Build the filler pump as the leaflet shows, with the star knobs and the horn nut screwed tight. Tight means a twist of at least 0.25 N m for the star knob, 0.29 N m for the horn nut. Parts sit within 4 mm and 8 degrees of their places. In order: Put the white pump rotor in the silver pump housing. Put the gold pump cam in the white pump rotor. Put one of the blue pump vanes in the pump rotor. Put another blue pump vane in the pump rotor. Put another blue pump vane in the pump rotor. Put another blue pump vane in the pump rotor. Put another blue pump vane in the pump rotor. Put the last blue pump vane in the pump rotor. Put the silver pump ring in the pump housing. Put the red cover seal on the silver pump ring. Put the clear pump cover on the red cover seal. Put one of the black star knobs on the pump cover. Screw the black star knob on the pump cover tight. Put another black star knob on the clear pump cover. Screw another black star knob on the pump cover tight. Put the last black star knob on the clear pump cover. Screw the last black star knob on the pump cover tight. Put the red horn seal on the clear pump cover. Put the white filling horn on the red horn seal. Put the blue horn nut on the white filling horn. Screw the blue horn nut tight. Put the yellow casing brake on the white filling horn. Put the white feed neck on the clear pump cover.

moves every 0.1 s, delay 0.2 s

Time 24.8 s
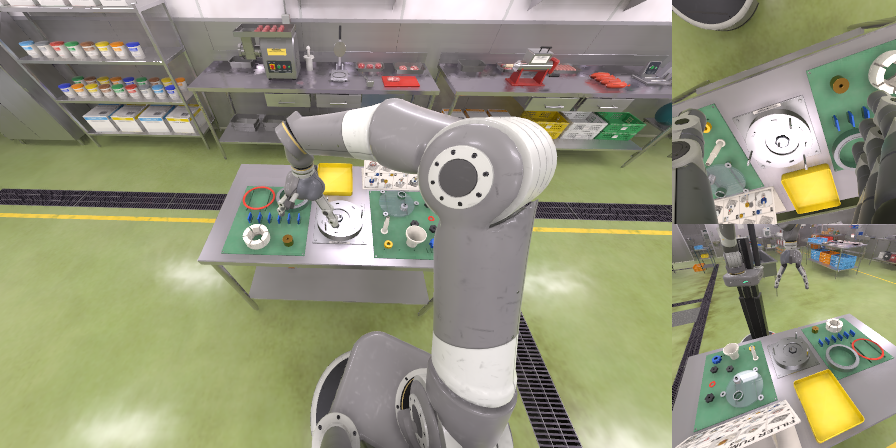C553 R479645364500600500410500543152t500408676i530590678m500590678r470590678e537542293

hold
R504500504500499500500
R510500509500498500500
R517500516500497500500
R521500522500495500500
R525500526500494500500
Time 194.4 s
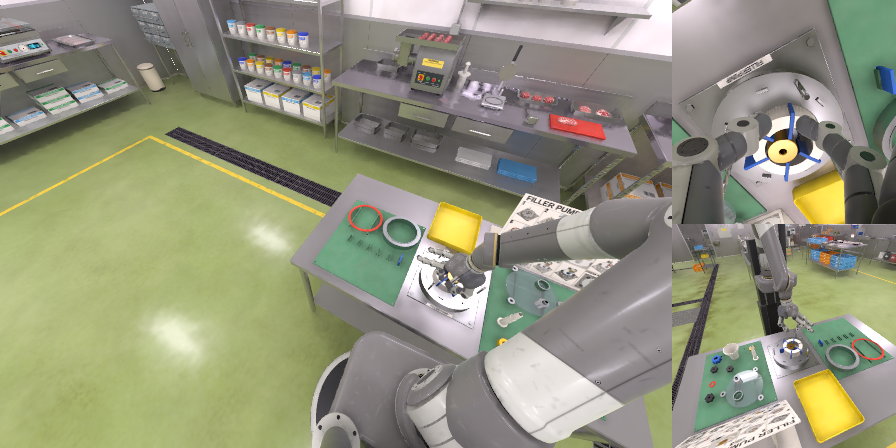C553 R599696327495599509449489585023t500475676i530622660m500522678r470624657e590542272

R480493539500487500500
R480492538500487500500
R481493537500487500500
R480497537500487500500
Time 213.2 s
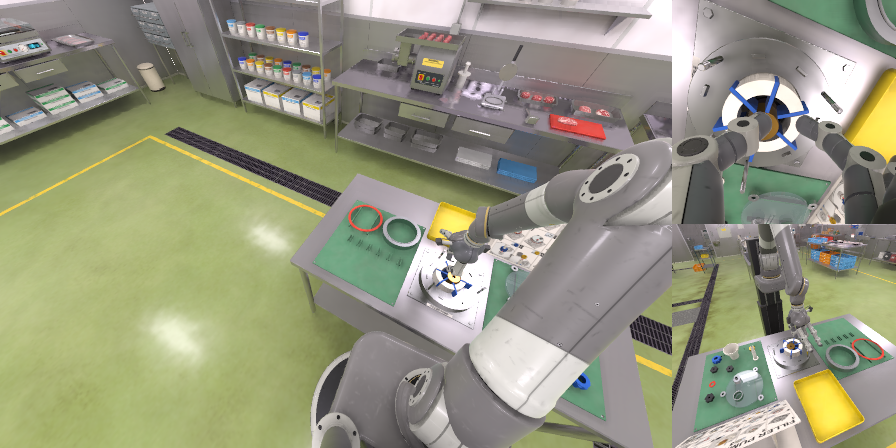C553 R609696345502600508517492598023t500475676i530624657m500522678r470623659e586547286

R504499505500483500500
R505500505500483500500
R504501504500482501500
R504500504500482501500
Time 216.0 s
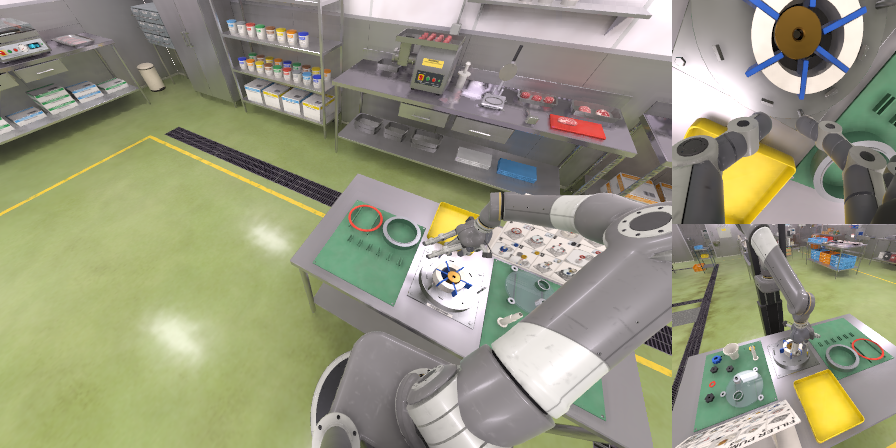C553 R621704359491600499400491501023t500475676i530624657m500522678r470623659e614570286

R500515500
R500510499
R500505498
R500500498
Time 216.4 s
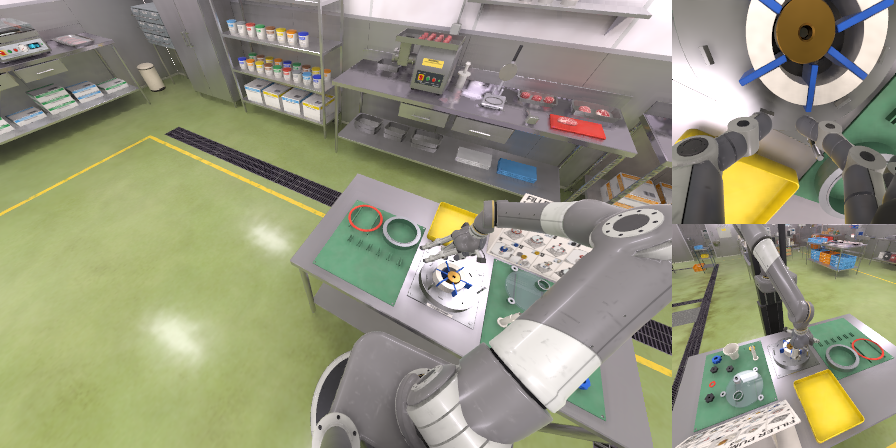C553 R621712359491600499400491502023t500475676i530624657m500522678r470623659e615575288

R499499497
R499500498
R500501499
R501500499
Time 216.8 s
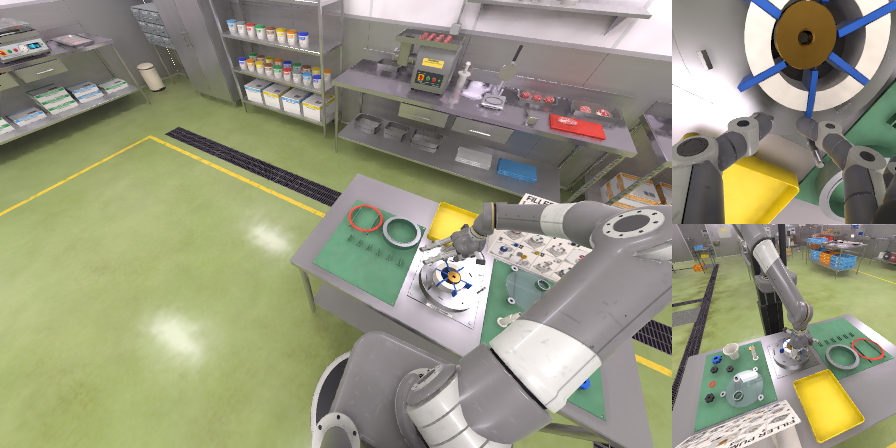C553 R621712358491600500400491502023t500475676i530624657m500522678r470623659e615574288

R500500499
hold
hold
hold
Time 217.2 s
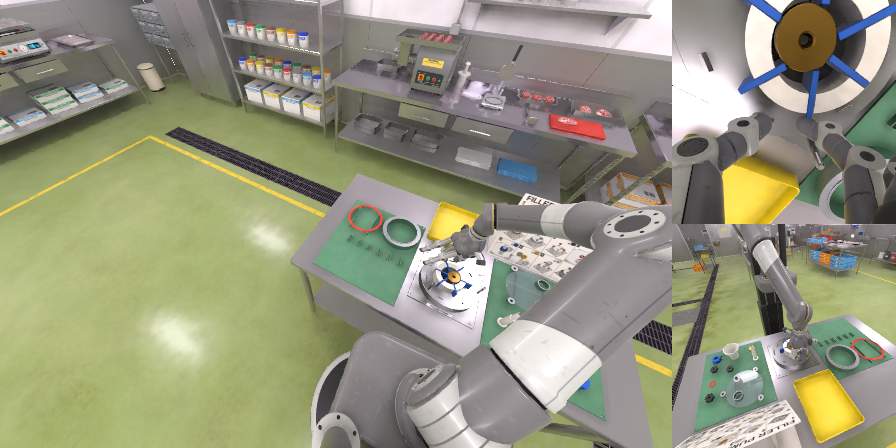C553 R621712358491600500400491502023t500475676i530624657m500522678r470623659e615574288

hold
R500500501
R500500502
R500499503
R500497503
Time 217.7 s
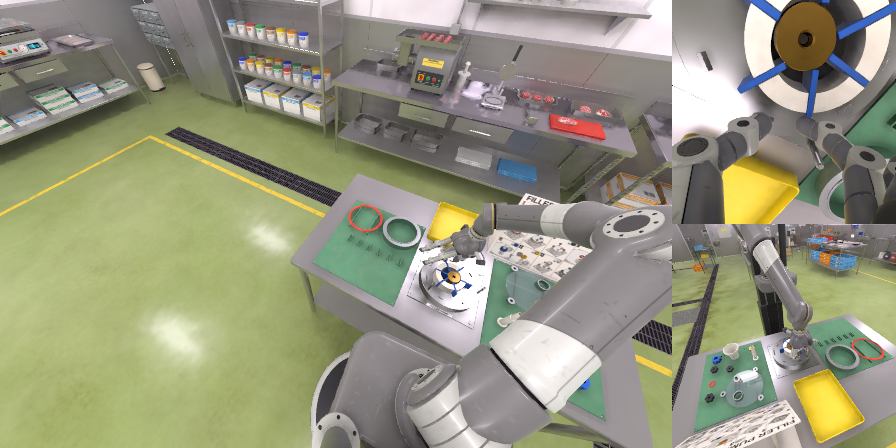C553 R621712358491600500400491502023t500475676i530624657m500522678r470623659e615574288

R500492501
R500486500
R500479499
R500473499
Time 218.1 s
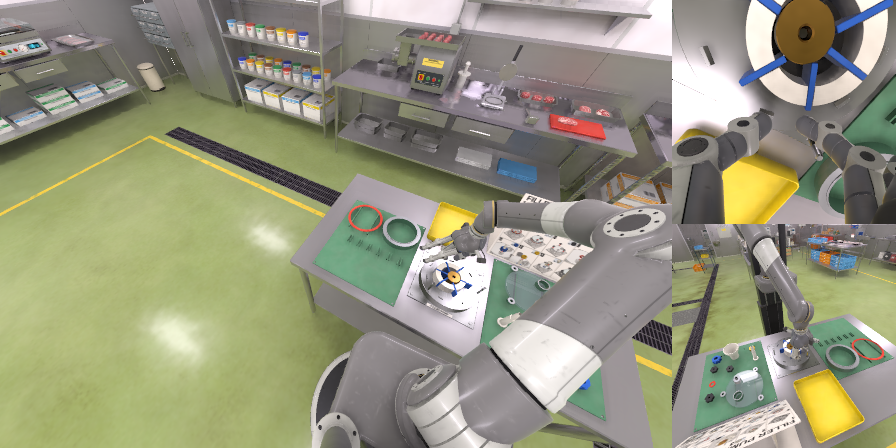C553 R621708359492600500400492502023t500475676i530624657m500522678r470623659e614572287

R501471498
R501474498
R500485499
R500496500
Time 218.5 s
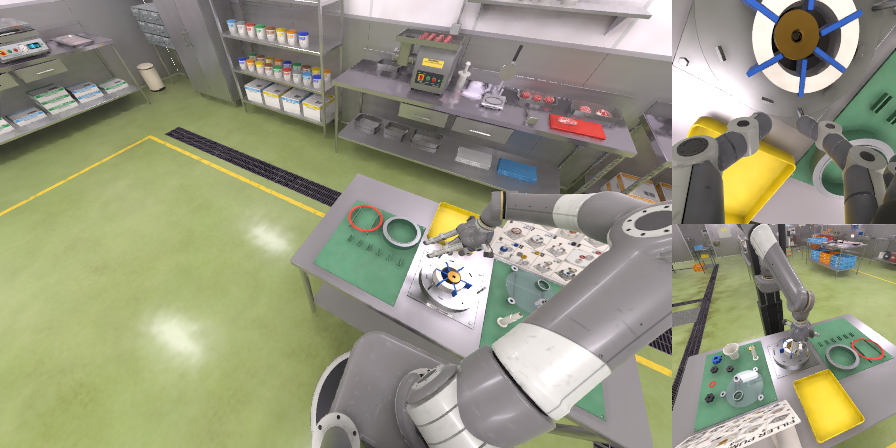C553 R621697358492600500400492502023t500475676i530624657m500522678r470623659e612565283

hold
hold
Rt500499500m500501500
Rt500485504i500500501m500515503r500502498
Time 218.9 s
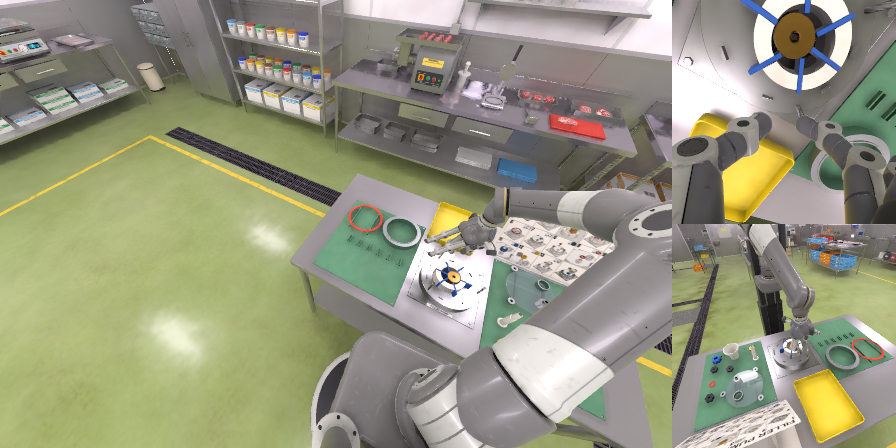C553 R621696358491600500400491502023t500475676i530624657m500522678r470623659e611565282

Rt500454504i500498502m500540504r500503497
Rt500431495i500495503m500564496r500501498
Rt500424479i500498500m500578479r500498500
Rt500446478i500497501r500498500
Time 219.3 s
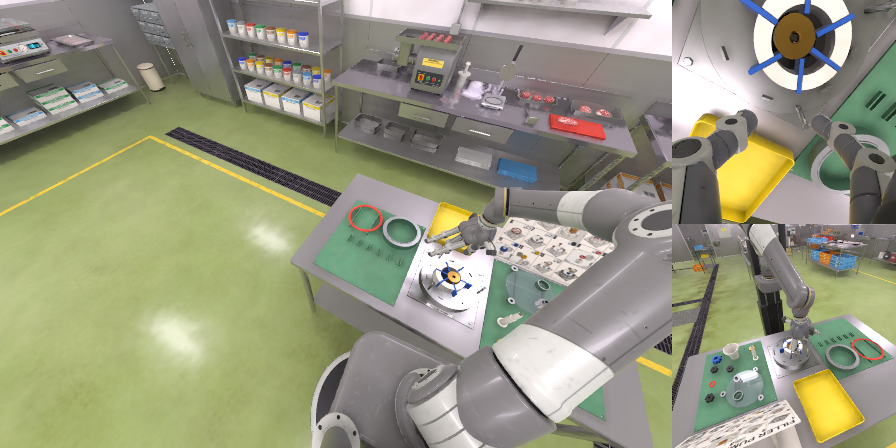C553 R621696358491600500400491502100t500438681i530622659m500561683r470622660e611565282

Rt500467481m500531484r500499499
Rm500511492r500500498
Rm500504497r500500498
Rt500497497r500502496
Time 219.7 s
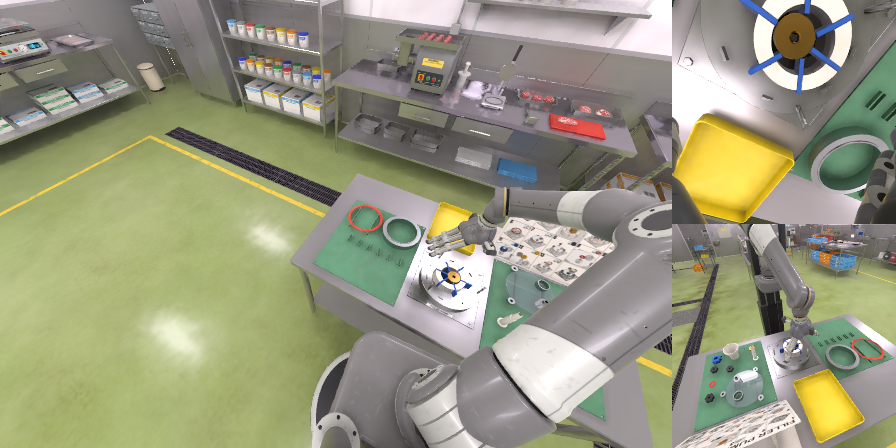C553 R621696358491600500400491502152t500384659i530619660m500617661r470615665e611565282

Rr500504495
R499500501t500499499
R495499506500499500500
R489499511500498499500
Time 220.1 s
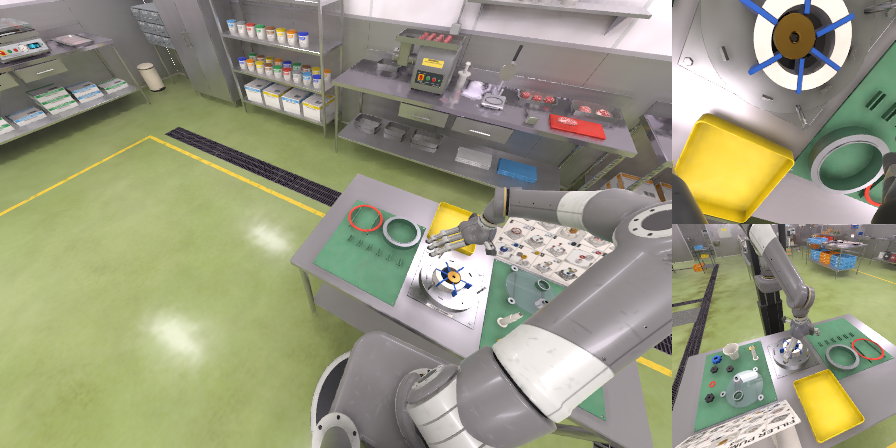C553 R621696358491600500400491502152t500381656i530619660m500618660r470618661e611565283

R483499517501497499500
R478499522501496499500
R475499526500495498500
R473499528500495498500e489507521
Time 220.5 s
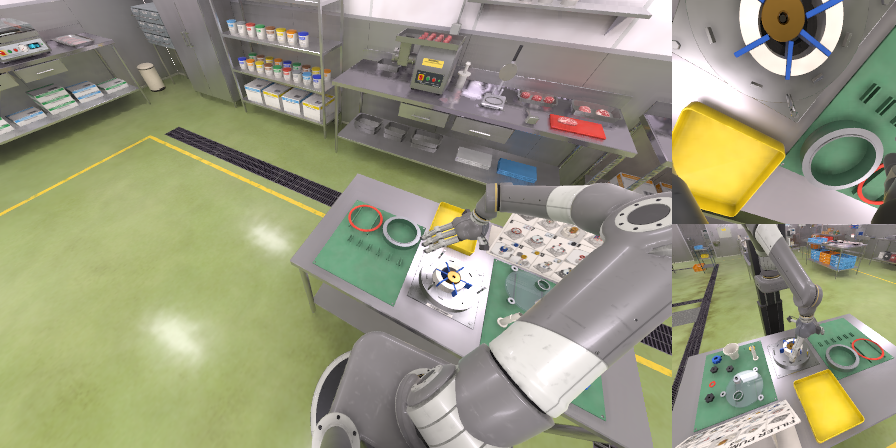C553 R615695365493600500400493497152t500381656i530619660m500618660r470617661e608566288

R472499529500495498500
R473499529500495498500
R472498528501495498500
R471498527501495499500
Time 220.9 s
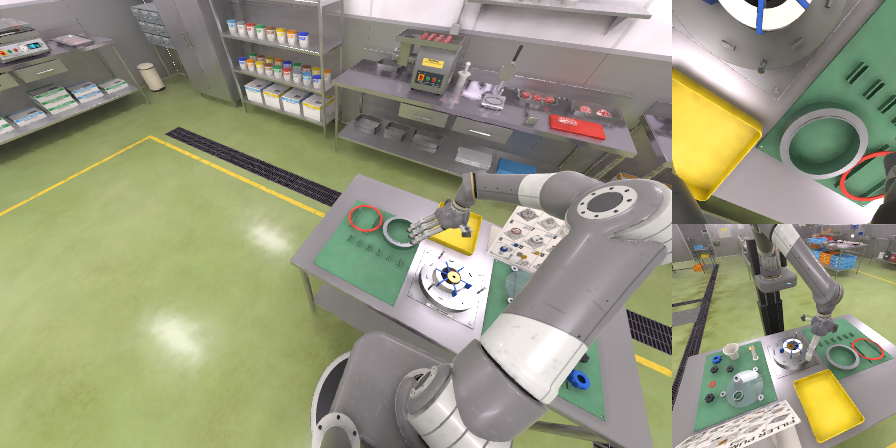C553 R603695378496600499401496490152t500381656i530619660m500618660r470617661e603569298

R472498527501495499500
R473500528501495498500
R473500529501494498500
R473502529500495498500
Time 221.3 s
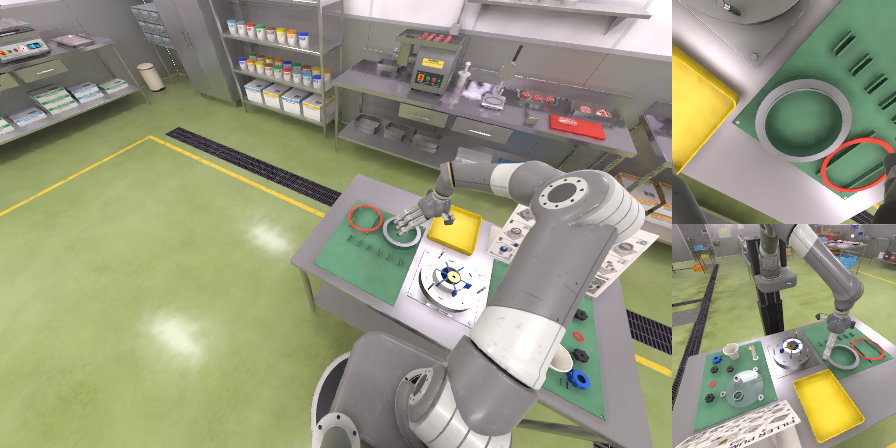C553 R590694391498600500402498482152t500381656i530619660m500618660r470617661e595573307

R478508524500496499500
R484516518501497499500
R492523510
R497527503
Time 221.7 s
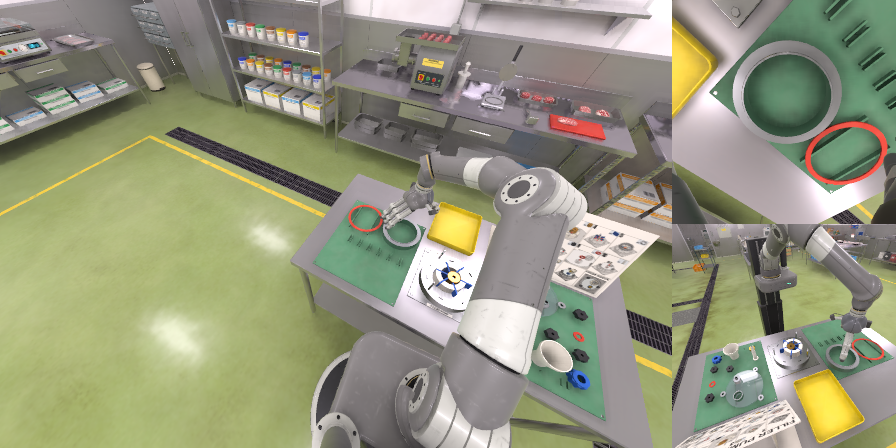C553 R581698401500600499403500475152t500381656i530619660m500618660r470617661e588580315

R500525500
R500519500
R500510500500499500500
hold
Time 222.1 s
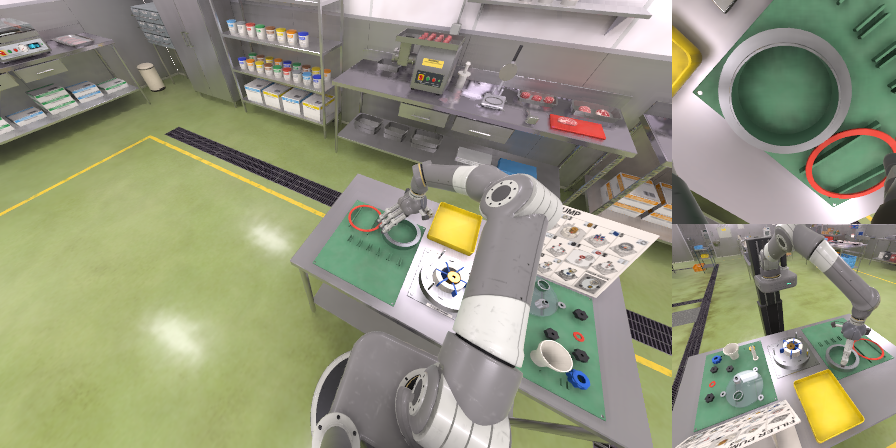C553 R580708402500600500403500475152t500381656i530619660m500618660r470617661e588587319

hold
R500503499
R499508499
R499512499
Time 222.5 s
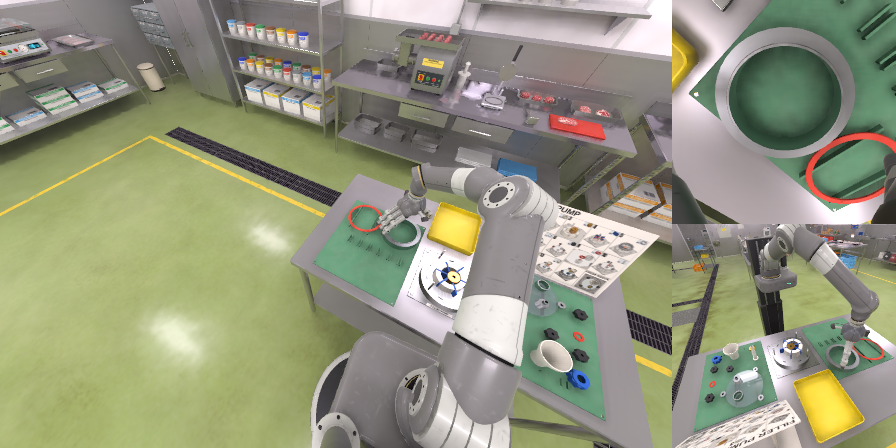C553 R580710402500600500403500475152t500381656i530619660m500618660r470617661e588588319

R499514500
R500516500e503511502
R500518499
R500517499
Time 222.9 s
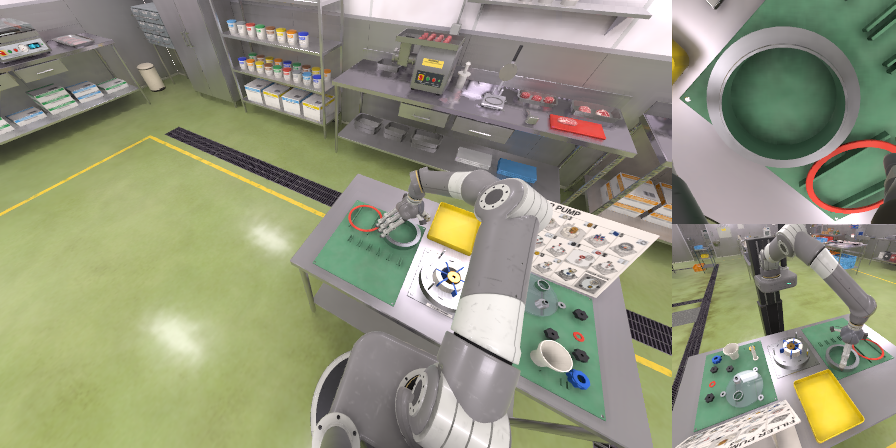C553 R580716402500600500403500474152t500381656i530619660m500618660r470617661e589591321

R499516500
R499513499
R500510499
hold
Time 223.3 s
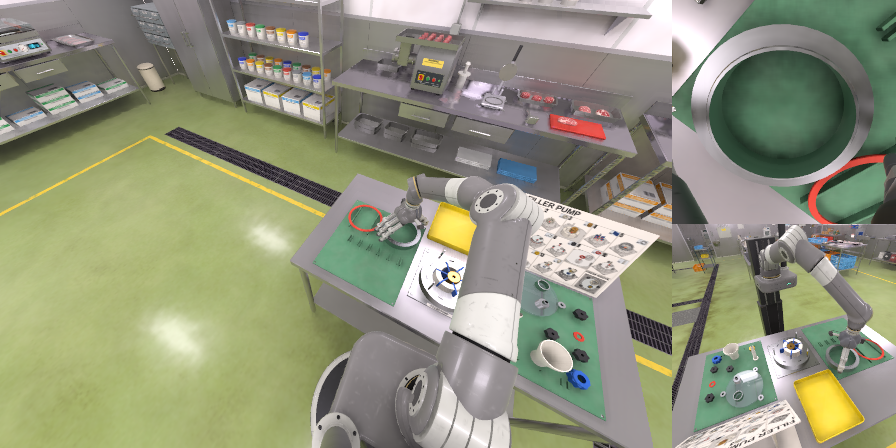C553 R579723402500600499403500475152t500381656i530619660m500618660r470617661e589596322

R500502500
R500500500
hold
Rt500505505i500494503m500495503r500495503
Rm500494503r500494503
Rt500506505i500495502m500494503r500494503
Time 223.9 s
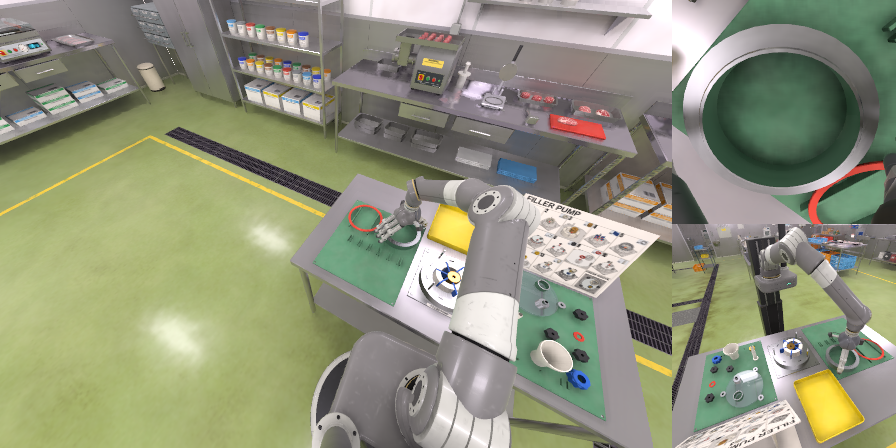C553 R579724402500600500403500475152t500381656i530619660m500618660r470617661e589597322

Rt500507506i500495503m500495503r500495503
Rt500507505i500495504m500495504r500495504
Rt500506505i500495504m500495504
Rt500506504i500494504m500495504r500496503
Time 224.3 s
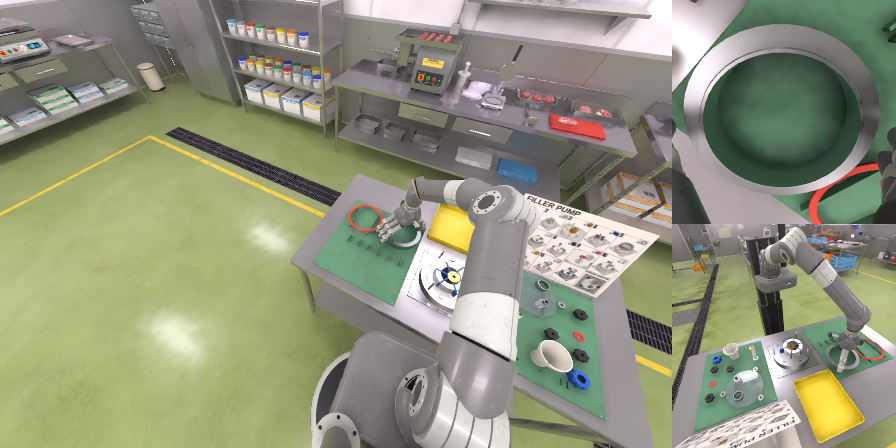C553 R579724402500600500403500475152t500388663i530611664m500611664r470610665e589597322

Rt500505504i500494504m500494504r500495504
Rt500505504i500495504m500495504
Rt500505503i500496503m500495503r500496503
Rt500502501i500496503m500495503r500495503
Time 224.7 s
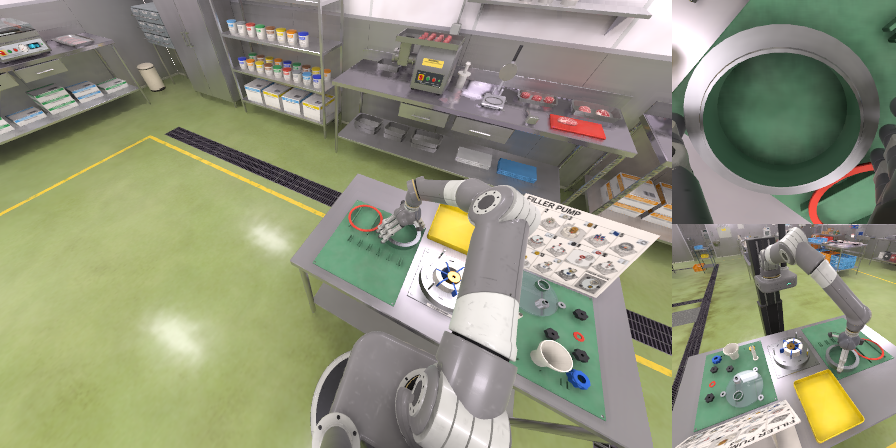C553 R579724402500600500403500475152t500394667i530604669m500604669r470604669e589597322

Ri500495503m500495503r500495503
Ri500495503r500495503
Ri500495503m500502499r500496503
Rr500496502
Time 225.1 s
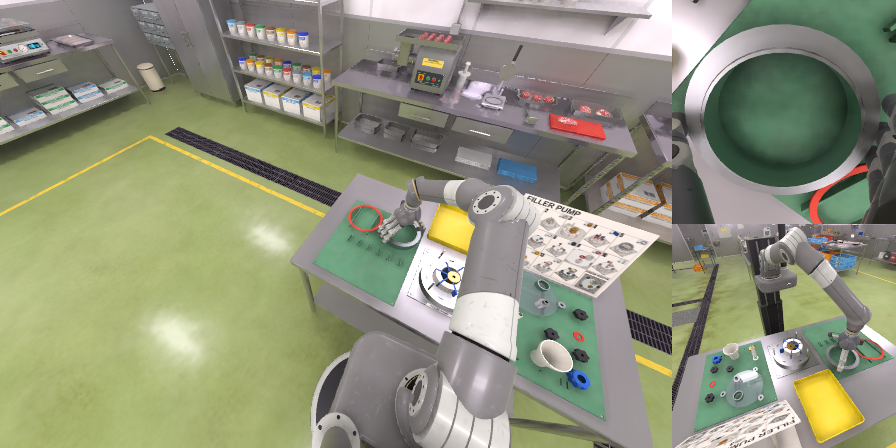C553 R579724402500600500403500475152t500395668i530599673m500600673r470598673e589597322

Ri500496503r500496503
Ri500496502r500495502
Ri500495503r500501500
Rt500505503i500498501m500497502r500498501
Rt500515507i500494502m500491504r500493503
Rt500524511i500488504m500487506r500486505
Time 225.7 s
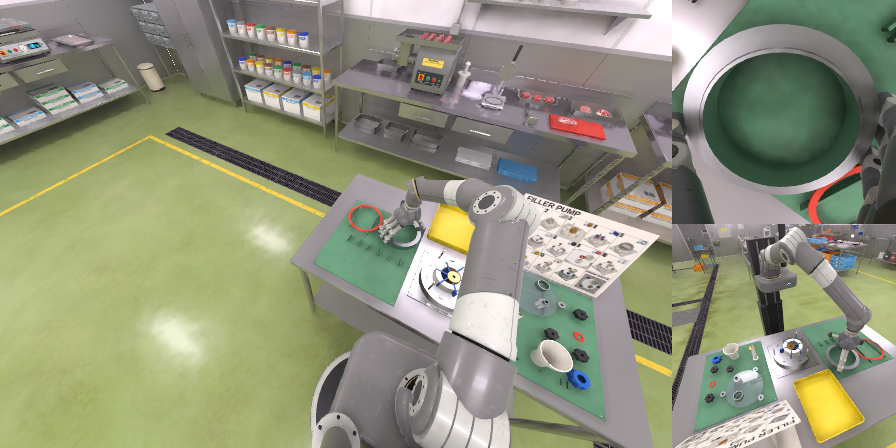C553 R579724402500600500403500475152t500395668i530594676m500602672r470596675e589597322

Rt500526511i500486505m500487505r500485505
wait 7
R500497500
R501494500
R501489501
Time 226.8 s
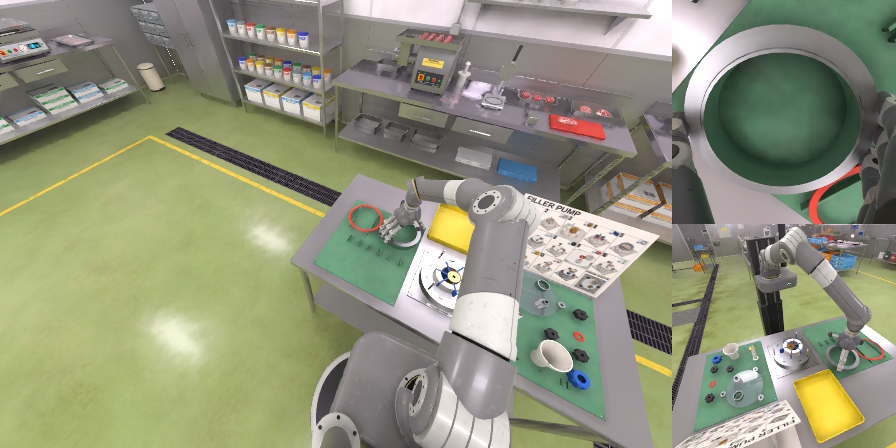C553 R579724402500600500403500475152t500397670i530593677m500598673r470593676e589597322

R501484501
R500483500
R499481500
R499483500
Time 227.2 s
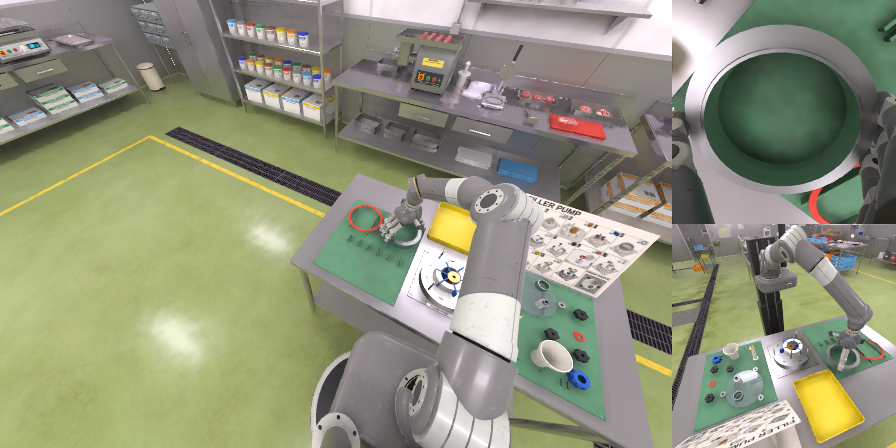C553 R580720402500600500403500475152t500397670i530593677m500598673r470593676e589594321

R500488500
R500493500
hold
hold
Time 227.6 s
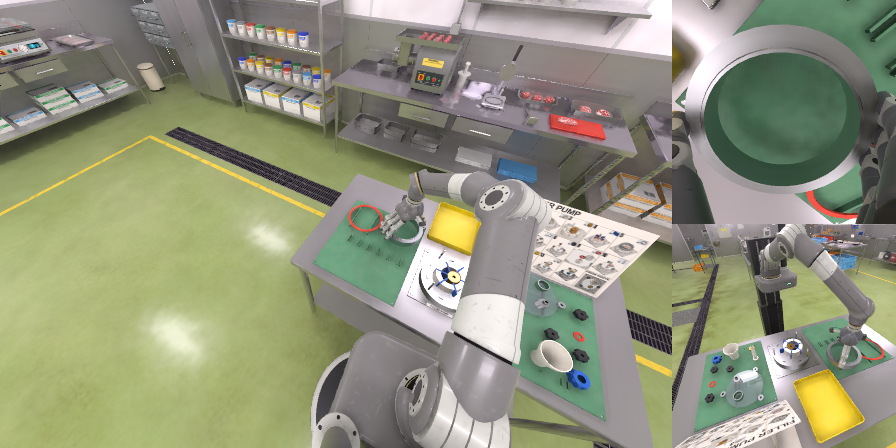C553 R580715402500600500403500475152t500397670i530593677m500598673r470593676e589591320

hold
hold
R500490500
R500482500
R500477500
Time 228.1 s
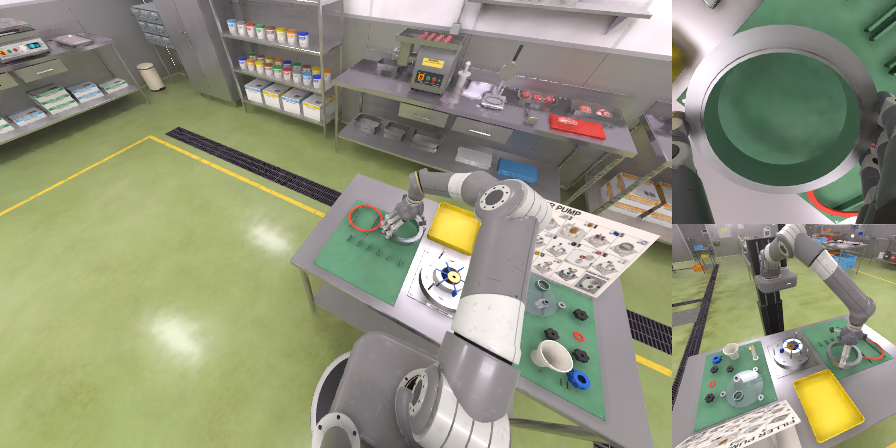C553 R580715402500600499403500475152t500397670i530593677m500598673r470593676e588590320

R500478499
R501474498
R503470495500501500500
R507470488500503500500
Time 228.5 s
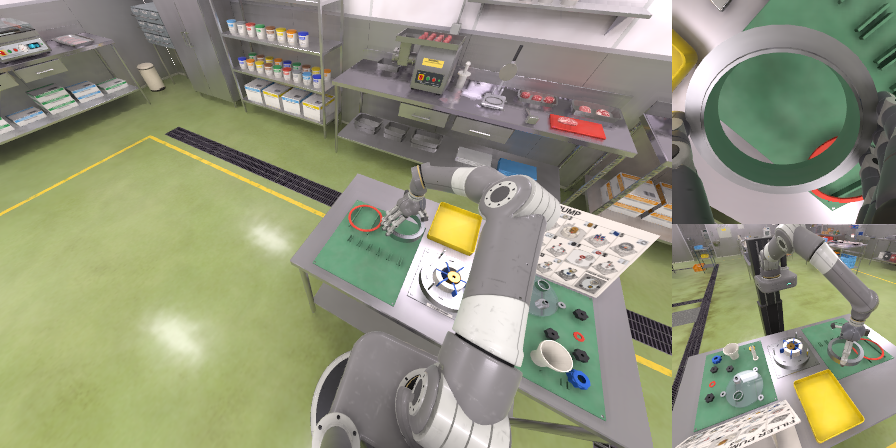C553 R580706402500600500403500475152t500397670i530593677m500598673r470593676e588584317

R511476481500504500500
R515482475500505500500
R517486472500506500500e514480478
R518487470500506500500
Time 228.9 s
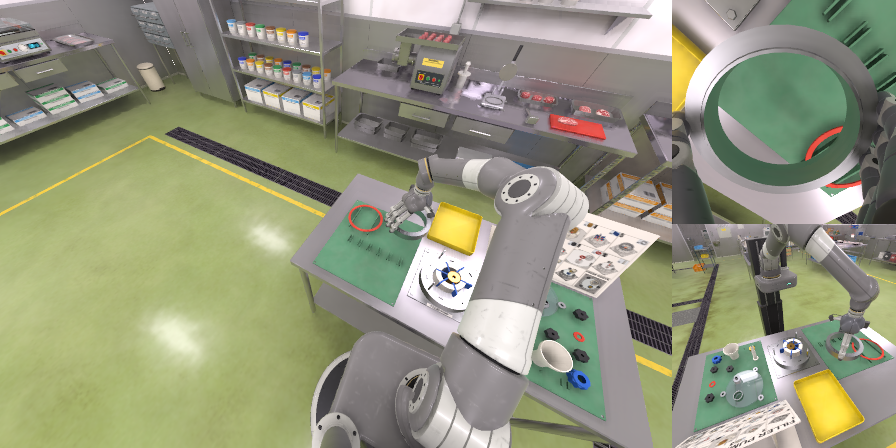C553 R583696396500600500402500479152t500397670i530593677m500598673r470593676e591574310

R519487470500506500500
R519488469499506500500
R518490468499506500500
R518492468499506500500
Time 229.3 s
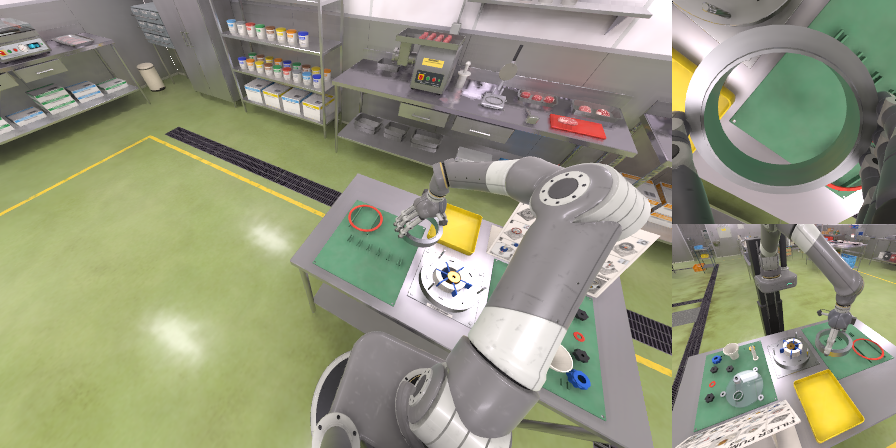C553 R591691383501600501401501488152t500397670i530593677m500598673r470593676e596565299

R518494468500506500500
R519496468500506501500
R520497468499506501500
R520497468499506500500
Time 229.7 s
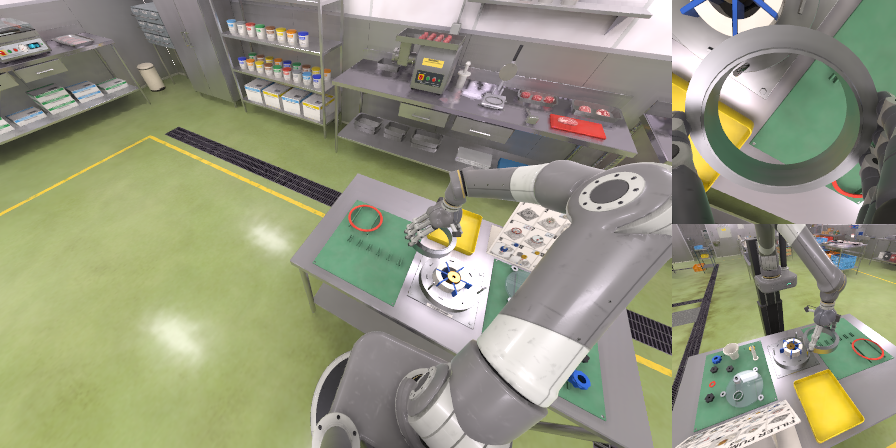C553 R599689368500600501400501498152t500397670i530593677m500598673r470593676e598558289

R519497469499506500500t500524510r500486505
R518497468499506500500
R519497468500506500500
R519498467500506500500
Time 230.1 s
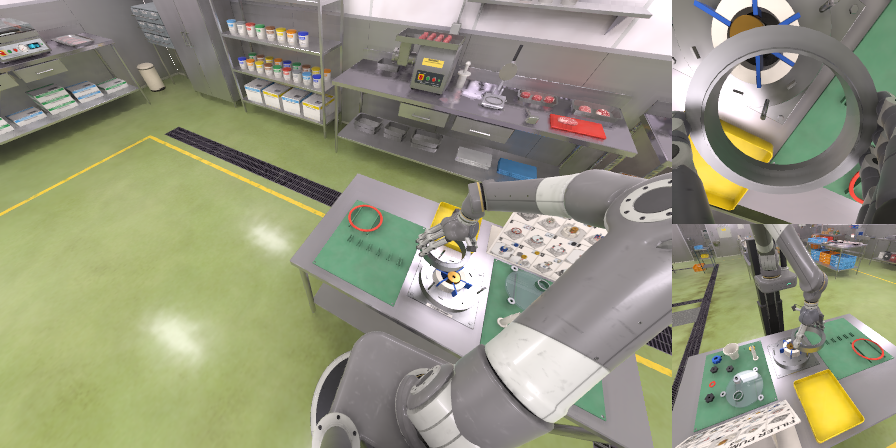C553 R608689354500600500400500507152t500397670i530593677m500598673r470593676e600553280

R518499469499506500500
R514505476499505500500
R509513484
R504523491500501500500
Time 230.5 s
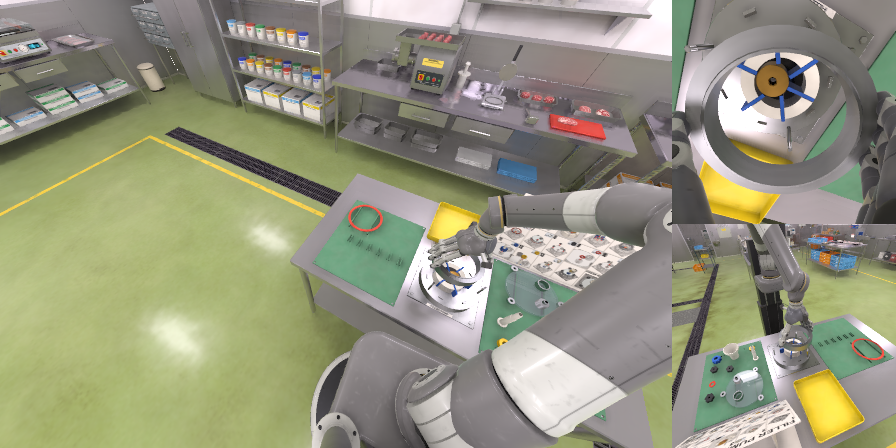C553 R616690341500600500401500516152t500397670i530592677m500598673r470593676e601550273

R502528496
R500522499
R501511500
R500504500500500499500
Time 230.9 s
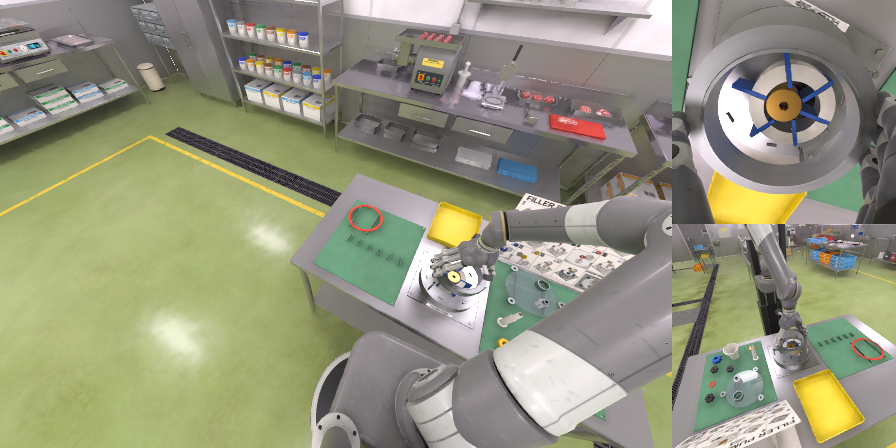C553 R617701337499600499402499518152t500397670i530592677m500598673r470593676e606555277

R499501499
R499500500
R500498500
hold
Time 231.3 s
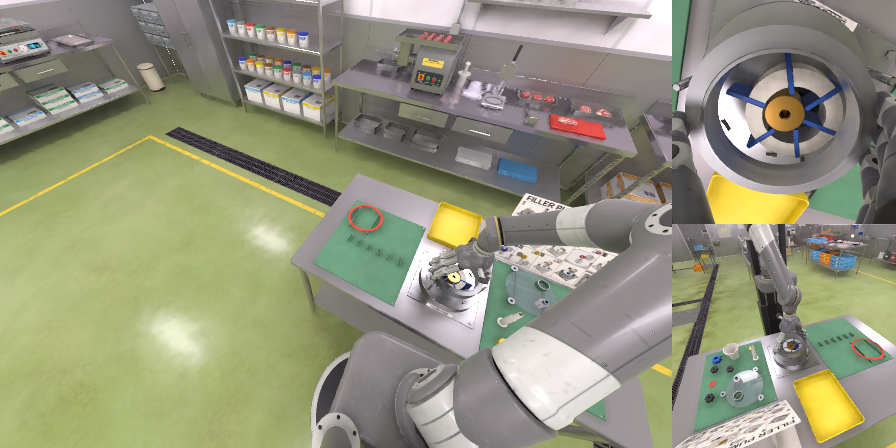C553 R617704337500600499402500518152t500397670i530592677m500598673r470593676e606557278

hold
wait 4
R499497500
hold
hold
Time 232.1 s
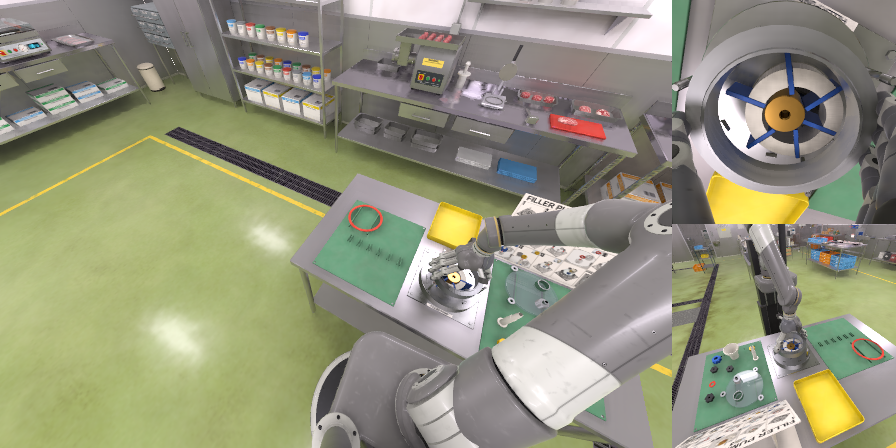C553 R617704337500600499402500518152t500397670i530592677m500598673r470593676e606557278

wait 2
Rt500523509i500488504m500488505
hold
R499498500
R498498500
R498498499
R499498499
R499498500
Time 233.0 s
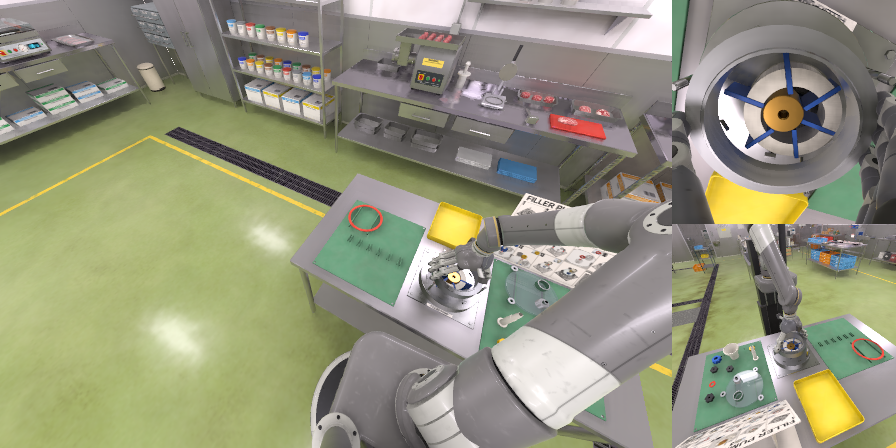C553 R617704337500600499402500518152t500397670i530592677m500598673r470593676e606557279

hold
R499498500
hold
hold
